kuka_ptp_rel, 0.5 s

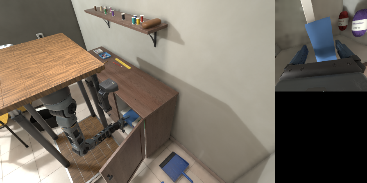R joints -125 -14 14 80 -109 -18 28, 228 468 415, -5 96 -26, 2 -26 -97, 94. Torso joints 170. Camera 1035 9 1650, -59 45 -67, 64 76 -5

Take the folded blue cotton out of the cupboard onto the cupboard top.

PTP_REL {A1 1.96, A2 -2.09, A3 -2.34, A4 3.16, A5 3.41, A6 -0.08, A7 -3.52}
GRIP(47.6)
